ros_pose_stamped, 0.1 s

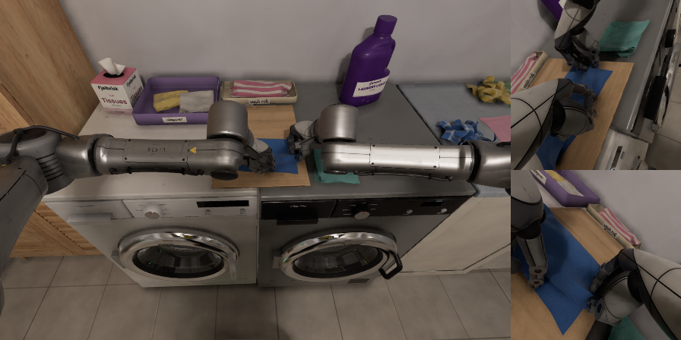R 656 -125 20, 4 2 -100, 96 29 4, 11, tips 18 43 130, 24 68 133, 6 72 133, -11 72 131. L 557 2 30, -16 11 -98, -81 56 19, 0, tips 27 -85 102, 31 -118 131, 5 -44 70, -11 -41 63. Base. Head 0 49. Camera 134 0 552, 66 0 -75, 0 -100 0
right_pose: {position: {x: 0.6564, y: -0.1252, z: 0.0203}, orientation: {x: 0.594, y: 0.804, z: 0.018, w: 0.011}}
right_gripper: {position: 0.0113}
right_thumb: {thumb_x: 0.0176, thumb_y: 0.0425, thumb_z: 0.1299}
right_index: {index_x: 0.0238, index_y: 0.0677, index_z: 0.1334}
right_middle: {middle_x: 0.0063, middle_y: 0.0723, middle_z: 0.1334}
right_ring: {ring_x: -0.0113, ring_y: 0.0724, ring_z: 0.1314}
left_pose: {position: {x: 0.5566, y: 0.0018, z: 0.0297}, orientation: {x: 0.464, y: -0.881, z: -0.086, w: 0.044}}
left_gripper: {position: 0.0000}
left_thumb: {thumb_x: 0.0272, thumb_y: -0.0854, thumb_z: 0.1016}
left_index: {index_x: 0.0313, index_y: -0.1183, index_z: 0.1313}
left_middle: {middle_x: 0.0054, middle_y: -0.0436, middle_z: 0.0701}
left_ring: {ring_x: -0.0106, ring_y: -0.0407, ring_z: 0.0633}
base: {forward: 0.0000, left: 0.0000, turn_left: 0.000}
head: {pan: 0.000, tilt: 0.851}

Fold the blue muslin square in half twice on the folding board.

right_pose: {position: {x: 0.6583, y: -0.1246, z: 0.0180}, orientation: {x: 0.594, y: 0.804, z: 0.019, w: 0.010}}
right_gripper: {position: 0.0072}
right_thumb: {thumb_x: 0.0166, thumb_y: 0.0444, thumb_z: 0.1300}
right_index: {index_x: 0.0239, index_y: 0.0646, index_z: 0.1335}
right_middle: {middle_x: 0.0061, middle_y: 0.0695, middle_z: 0.1338}
right_ring: {ring_x: -0.0113, ring_y: 0.0684, ring_z: 0.1314}
left_pose: {position: {x: 0.5562, y: 0.0019, z: 0.0283}, orientation: {x: 0.464, y: -0.880, z: -0.090, w: 0.045}}
left_thumb: {thumb_x: 0.0273, thumb_y: -0.0851, thumb_z: 0.1018}
left_index: {index_x: 0.0309, index_y: -0.1178, index_z: 0.1316}
left_middle: {middle_x: 0.0055, middle_y: -0.0434, middle_z: 0.0689}
left_ring: {ring_x: -0.0106, ring_y: -0.0407, ring_z: 0.0632}
